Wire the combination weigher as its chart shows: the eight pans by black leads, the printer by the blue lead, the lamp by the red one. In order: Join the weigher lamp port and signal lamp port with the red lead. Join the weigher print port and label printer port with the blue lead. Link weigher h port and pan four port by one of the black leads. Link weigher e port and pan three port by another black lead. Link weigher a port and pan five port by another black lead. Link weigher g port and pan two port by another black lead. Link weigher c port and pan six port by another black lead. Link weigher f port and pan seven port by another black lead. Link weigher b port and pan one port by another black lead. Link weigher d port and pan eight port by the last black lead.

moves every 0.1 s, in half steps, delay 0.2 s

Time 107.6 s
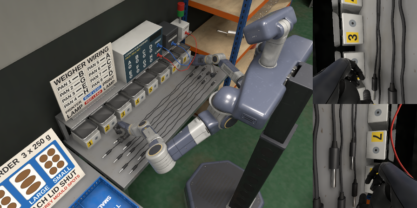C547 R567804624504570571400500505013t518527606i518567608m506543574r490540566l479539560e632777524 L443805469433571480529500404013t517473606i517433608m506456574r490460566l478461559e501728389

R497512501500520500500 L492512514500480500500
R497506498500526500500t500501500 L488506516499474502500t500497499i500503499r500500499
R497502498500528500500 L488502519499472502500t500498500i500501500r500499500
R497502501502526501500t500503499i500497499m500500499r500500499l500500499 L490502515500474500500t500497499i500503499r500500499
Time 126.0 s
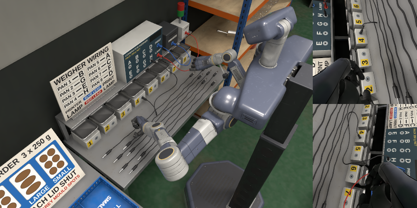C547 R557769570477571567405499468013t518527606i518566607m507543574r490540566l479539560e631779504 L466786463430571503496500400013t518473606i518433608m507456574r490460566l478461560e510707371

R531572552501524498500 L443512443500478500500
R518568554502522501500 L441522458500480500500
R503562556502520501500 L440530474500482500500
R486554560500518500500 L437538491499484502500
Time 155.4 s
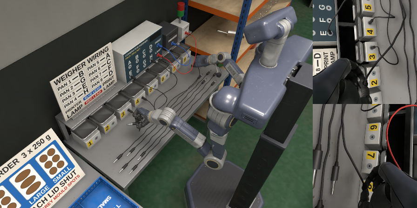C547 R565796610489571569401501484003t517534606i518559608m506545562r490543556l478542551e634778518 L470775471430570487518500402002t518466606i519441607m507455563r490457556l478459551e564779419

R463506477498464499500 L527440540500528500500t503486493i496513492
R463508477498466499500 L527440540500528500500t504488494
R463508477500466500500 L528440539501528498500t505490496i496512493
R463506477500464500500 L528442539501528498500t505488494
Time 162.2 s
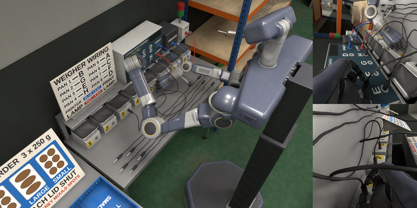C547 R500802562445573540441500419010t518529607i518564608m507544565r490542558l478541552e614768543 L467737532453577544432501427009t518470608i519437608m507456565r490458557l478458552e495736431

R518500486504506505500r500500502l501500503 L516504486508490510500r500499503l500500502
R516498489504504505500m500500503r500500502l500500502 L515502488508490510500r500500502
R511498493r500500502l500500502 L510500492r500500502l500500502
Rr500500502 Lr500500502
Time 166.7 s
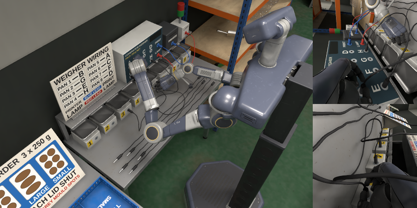C547 R501803563444571544438500422006t518532607i518562607m507544572r490540563l479540556e617770541 L467738531445571544438500421007t518469607i518438608m506456571r490460563l478460556e497740429

R502498497r500500501 L503498499
R505490496 L505492496
R509482494 L509482494m500501501
R517472492 L511472486
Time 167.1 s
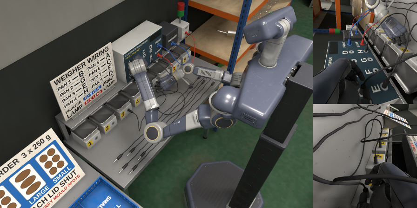C547 R501802562444571544438500421009t518530606i518565608m506544574r490540566l478540559e617770541 L467738531445571544438500421009t517470607i518435608m506456573r490460566l479461559e497740429

R528464489 L517464477
R541460488 L522458464e491484480
R547462485 L527458458e493486474
R542468486 L524466461
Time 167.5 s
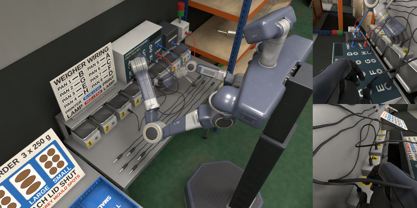C547 R505796560444571544438500421009t518530606i518565608m506544574r490540566l478540559e619771539 L470731528445571544438500421009t517470607i518435608m506457574r490460566l479461559e496739428

R531476491 L517476473
R517486496 L508488486
hold
hold
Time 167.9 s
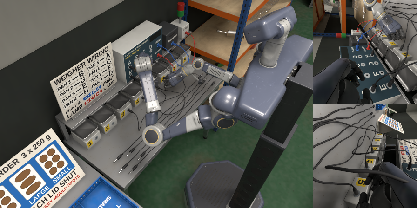C547 R513790558444570544438500421009t518530606i518565608m506544574r490540566l478540559e625773534 L474725520445571544438500421009t517470607i518435608m506457574r490460566l479461559e495736423

hold
hold
R502498497
hold
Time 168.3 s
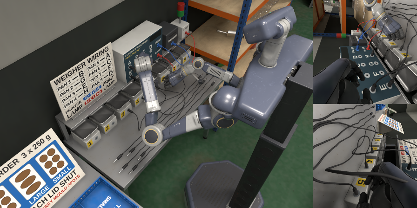C547 R513790558444571544438500422009t518530606i518565608m506544574r490540566l478540559e625773534 L474725520445571544438500421009t517470607i518435608m506457574r490460566l479461559e495736423

hold
R501498498
hold
hold
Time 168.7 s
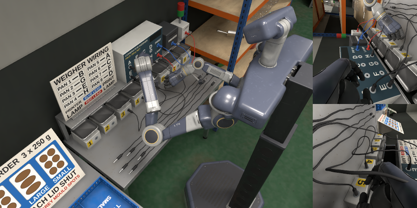C547 R513790558444571544438500421009t518530606i518565608m506544574r490540566l478540559e625773534 L474725520445571544438500421009t517470607i518435608m506457574r490460566l479461559e495736423

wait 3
R508496498500502500500 L507502488500496500500
R519494496500504500500t500499500i500501500 L513506475500494500500t500501500
R534490495500508500500 L520512456500490500500
R544484494500512500500t500498500 L526520440500486500500t500502500i500499500
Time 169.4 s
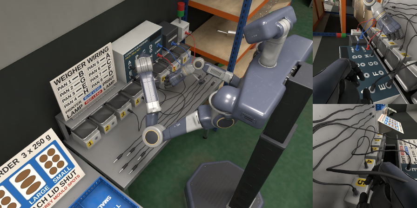C547 R514789557445571544437500422010t518530606i518565608m506544574r490540566l478540559e625774533 L475726519444571543440500420009t517470607i518435608m506457574r490460566l479461559e496737422

R554482493502516501500 L531526428500484500500
R559480492500518500500t500498500i500501500 L534530420500482500500t500502500i500498500
R563480494500520500500 L529532417500480500500e548546443
R564482500500520500500i499501500 L520534418498478499500
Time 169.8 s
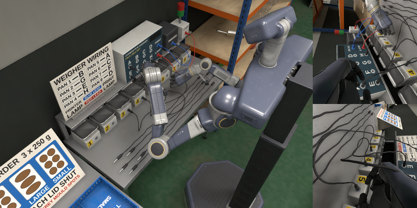C547 R524786556449570550430500429012t518528606i518566608m506544574r490540566l478540559e629777523 L480730505440571537448500414011t517472607i518434608m506457574r490460566l479461559e501745413

R559486508500520500500 L506542423498478499500
R553494517501522498500 L490548430498478499500
R550502529501524498500 L473556434497476501500
R547508539500524500500 L464562437499476502500
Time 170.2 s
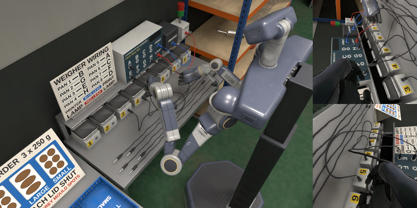C547 R538782557457570557420499440013t518527606i517567608m506544574r490540566l478540559e632779505 L483739487434571526463501407013t518473607i518433608m506457574r490460566l479461559e514756402

R543510544500524500500 L461564438500478500500
R544510546500524500500 L460564435498478499500
R544510546500524500500 L459562437498476499500
R547510546500526500500 L460562440500476500500
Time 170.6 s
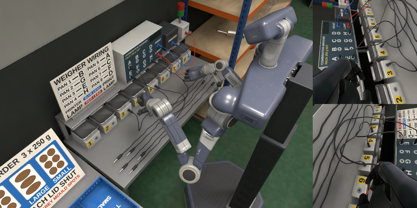C547 R548784566468570564410500456013t518527606i517567608m506544574r490540566l478540559e631778496 L474753472431571514480501402013t518473607i518433608m506457574r490460566l479461559e534768399

R547508546500526500500 L460564440500476500500
R545506545500524500500 L462564441499476502500e558518532
R542510545500524500500 L461564442499478502500e548514540
R539516543500524500500 L460566444500478500500e538512545
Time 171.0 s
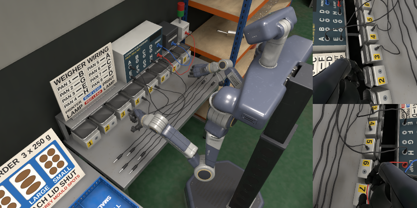C547 R558786577481571568404499474013t518527606i517567608m506544574r490540566l478540559e630777492 L465767458430571502498501400013t518473607i518433608m506457574r490460566l479461559e550775405

R534520540500522500500 L461568452498478499500
R526526538501520498500 L462568459498480499500
R517534537501518498500 L463568469499482502500e512504526
R511542535500516500500 L467570477499484502500
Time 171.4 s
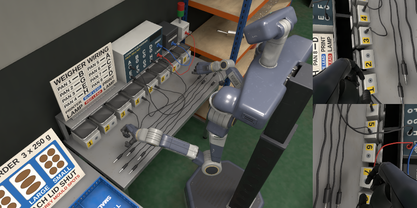C547 R566790587493571570400499491013t518527606i517567608m506544574r490540566l478540559e629777492 L455783446431571490515500401013t518473607i518433608m506457574r490460566l479461559e559778413

R505542529500514500500 L474566486500486500500
R504536524502510501500 L475556487500488500500
R502526515502508501500 L483540489502492501500
R501516510 L491522492501496503500
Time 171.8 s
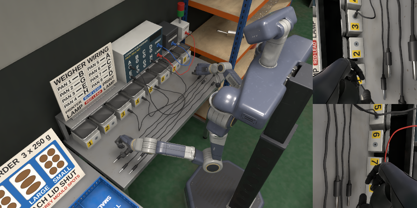C547 R568799594502571570400500502013t518527606i517567608m506544574r490540566l478540559e629777494 L448798441432571481526500404013t518473607i518433608m506457574r490460566l479461559e561778416

R501506503500502500500 L498510496499498502500
hold
R503500499 L502498501
hold
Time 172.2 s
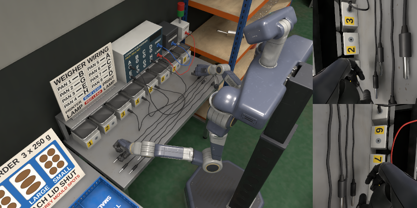C547 R569802596504571571400500506013t518527606i517567608m506544574r490540566l478540559e629778495 L446803440432571479529500404013t518473607i518433608m506457574r490460566l479461559e560778416

hold
hold
hold
L500498500
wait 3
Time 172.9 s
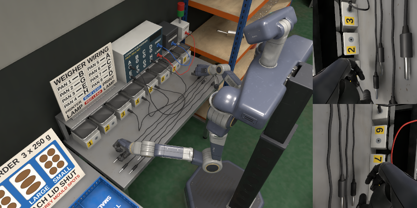C547 R569803596504571571400500505013t518527606i517567608m506544574r490540566l478540559e629778495 L446803440432571479529500404013t518473607i518433608m506457574r490460566l479461559e560778416

R502506501 L503506502
R502514501 L502514504
R501524503 L501524506
R499530506500504500500 L500528507500496500500
R493524507500512500500 L496522510500488500500
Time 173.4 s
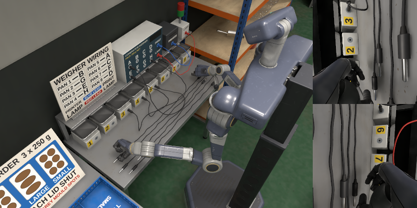C547 R569804596504571571400500505013t518527606i517567608m506544574r490540566l478540559e629778495 L446804440432571479529500404013t518473607i518433608m506457574r490460566l479461559e561778417

R487514509500520500500 L492512514500480500500t500499500i500501500
R483506508500526500500t500501500i500499500 L488504516500474500500
R479502511500528500500t499500500 L487500518500472500500
R482500510502526501500t500503499i501497499m500500499r500500499 L489502517500474500500t500497499i500503499m500500499r500500499
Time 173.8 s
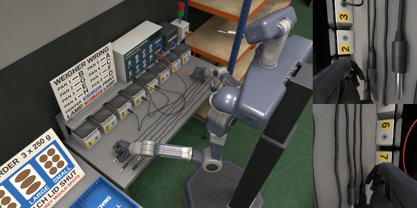C547 R567809598510571570401500514013t518527606i517567608m506544574r490540566l478540559e630778497 L445809443435571473537500407013t518473607i518433608m506457574r490460566l479461559e561778417

R489502507501522503500t500506498i501495498m500500497r500500497l500500498 L492504514502478501500t500500499i500501500m500500501r501500500
R493506503499512502500t501508498i501493497l501500497 L496506507502488501500t500498499i500502499m500499500r500500499
R499506502500504500500t500499501i499501501m500500501r500500501l500500501 L500506500t500501500i500499500r500500501
Rl500500502 Lt500500501
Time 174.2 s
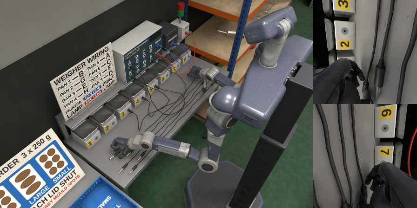C547 R564810600523571567405500533009t517530605i518564607m506544573r490540565l478540559e631778504 L442810446441571462554500416010t518471606i518435607m506457573r490460566l479461559e557778417

Rt500495502i499505502 Lm500500501
Rt500501501i500498501 L503504499t500497501i500503501
Rt500503501i500496501 Lt500496501i500504501
Rt500504501
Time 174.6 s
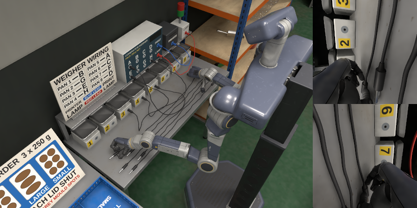C547 R563811600524571567406500534009t517530606i518564607m506544574r490540566l478540559e632778506 L442810446441571461556500417010t517470606i518435607m506456574r490460567l479461559e557778417

Rt501504500i501495500 Lt501497500i501505500
Ri501495500 Li501505500
R504498498t501500500i501495500 L504498498i501505500
R503488495t501503498i501495498m500500499r500500499 L506490499t501500499i500502499r500500499
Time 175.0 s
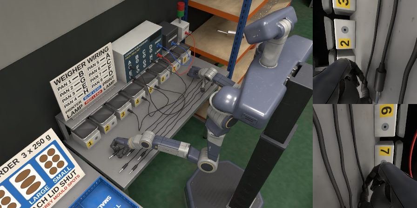C547 R563810600524570567406499534004t517533607i518561608m506544574r490540566l478540559e632778506 L442810446441571461556500417004t517467607i518438608m506456574r490460567l479461559e557778417

R503474492t501509494i501491494m500500497r500500497l501500498 L508476498t501494496i501506496m500500497r500500497l500500498
R504466490t501511494i501492494 L511466497t501490494i501508494
R504470493t501506497i501496498m500500497r500500497l501500497 L510468499t501495497i501504498m500500497r500500497l501500497
R504478498i501496498m500500497r500500497 L506476499t500494497i501506498m500500497r500500497
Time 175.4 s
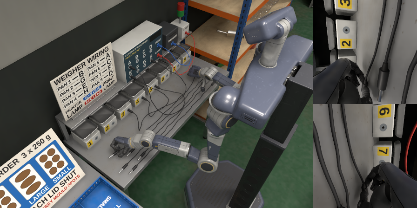C547 R563808600524571567406500534003t518533606i518558607m506544573r490540565l478540559e632779505 L442808446442571461555500417003t518467606i518441607m506456574r490460566l479461559e557778417

R503488499m500500497l500500498 L503488499m500500497r500500497l501499497
Rt500508496i501493497m500500497r500500497l500500498 Lt500493497m500500497r500500497
hold
Rt500507497m500500497r500501497l500501498 Lm500500497r500499497l500500498
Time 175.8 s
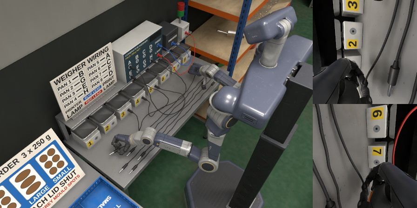C547 R564803599524571567406500534003t518534606i519558607m506544569r490540561l479540556e632779505 L444803446441571461555500417002t517466606i518441607m506456570r490460562l479461556e558778417

hold
R501498498m500500497r500501498l500501498
R503494492500496500500 L502496501500502500500m500500497r500499498l500499498
R503488480500490500500m500501498r500501498l500501498 L502492504497506501500
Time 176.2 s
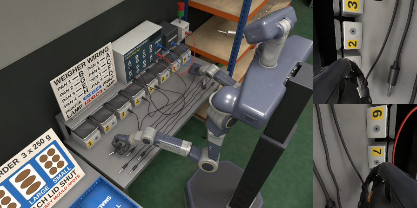C547 R564803599524571566406500534003t517534606i518558608m506544565r490541558l479541553e632779505 L444803446441571461555500417002t517466606i518441607m506456566r490459559l479460553e558778417

R506480464500484500500 L503484507497512501500
R509472451500478500500 L506480509498518499500m500499499r499499499l500499499
R511464441500470500500t501508496r499502499 L505474510497524501500
R511458434500466500500i501492496 L504472512496528500500
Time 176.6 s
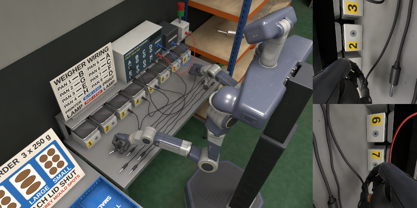C547 R564801595519571568404500528003t517534606i518558608m506545563r490542556l478542551e631778499 L444802447440571463551499414002t517466606i518441607m506456563r490458557l479459551e557778417

R500456432500464500500t501510495i502490495 L501472513496528500500
R489454432500466500500t501512494i502489494 L502474515496528500500
R476452433498466499500t502513493i503488493 L505478518496526500500
R465452431498468499500t502515492i503486492 L508482517496526500500
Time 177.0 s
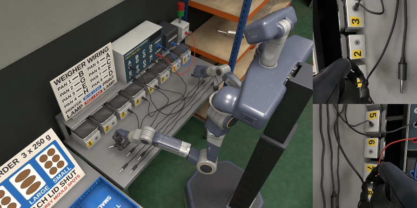C547 R565792581502571571400500503003t517534606i518558608m506545563r490543556l478542551e631775485 L444796450433570473533496406003t517466606i518441607m506455563r490458556l478458551e554777414

R457454433500468500500t502516491i501485491 L510490518496528500500
R454456434498468499500 L512496519496528500500
R450452433498468499500t503514493i501487492 L513500520496528500500
R448450432499468502500t503511494i500488493 L513502520496528500500
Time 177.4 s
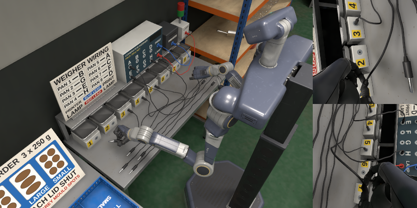C547 R556781566485570569402500479002t516534606i520558608m506545563r490543556l478542551e633775485 L445792455429569485513492401003t517466606i518441607m506455563r490458556l478458551e550776411

R449450430499468502500t504513493i501487492 L513502520497526498500
R452452430498470499500t503509495i502491494 L513502520496526500500
R453452433498470499500t502508496i499492495 L513504520496528500500
R452452434499468502500t502508496i501493496e468494619 L513504520496528500500e475488480
